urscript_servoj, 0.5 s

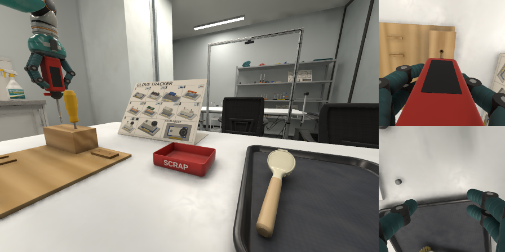R joints 91 95 -41 129 -79 92 61, 427 -278 926, 16 3 -99, -99 1 -16, 65, tips 0 -41 146, 12 41 147, -12 41 147. L joints 104 125 -77 68 -73 98 -20, 315 710 977, 0 0 -100, 99 17 0, 36, tips 0 25 145, 12 -27 146, -12 -27 147. Torso joints 356. Base. Head 34 12. Camera 169 53 932, 81 55 -20, 57 -83 0
servoj([1.5890, 1.6585, -0.7131, 2.2505, -1.3771, 1.6100, 1.0610]) # right
rq_move(123) # right
set_thumb([0.000, -0.041, 0.146]) # right
set_index([0.012, 0.041, 0.147]) # right
set_middle([-0.012, 0.041, 0.147]) # right
servoj([1.8141, 2.1756, -1.3491, 1.1883, -1.2698, 1.7185, -0.3477]) # left
rq_move(183) # left
set_thumb([0.000, 0.025, 0.145]) # left
set_index([0.012, -0.027, 0.146]) # left
set_middle([-0.012, -0.027, 0.147]) # left
set_torso([0.356])
set_base([0.000, 0.000, 0.0000])
set_head([0.6005, 0.2010])

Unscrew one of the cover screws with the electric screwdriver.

servoj([1.5878, 1.6599, -0.7131, 2.2507, -1.3768, 1.6084, 1.0599]) # right
set_thumb([0.000, -0.042, 0.146]) # right
servoj([1.8120, 2.1688, -1.3167, 1.1725, -1.2836, 1.7482, -0.3482]) # left
rq_move(213) # left
set_thumb([0.000, -0.003, 0.132]) # left
set_index([0.012, -0.002, 0.138]) # left
set_middle([-0.012, -0.001, 0.138]) # left
set_base([0.000, 0.000, 0.0001])
set_head([0.5983, 0.2021])
